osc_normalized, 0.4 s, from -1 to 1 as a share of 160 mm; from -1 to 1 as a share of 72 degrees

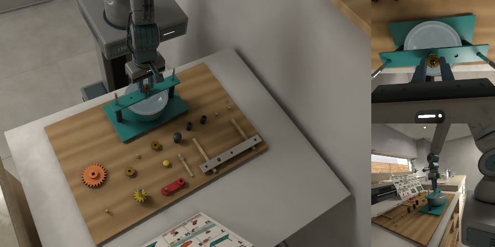R 400 -82 159, 0 0 -100, 6 -100 0, 27. Base. Camera 927 -333 954, -38 33 -87, 50 86 11

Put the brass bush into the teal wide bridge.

[-0.001, 0.001, -0.053, 0.000, 0.000, 0.000, 1.00, 0.000, 0.000, 0.000]
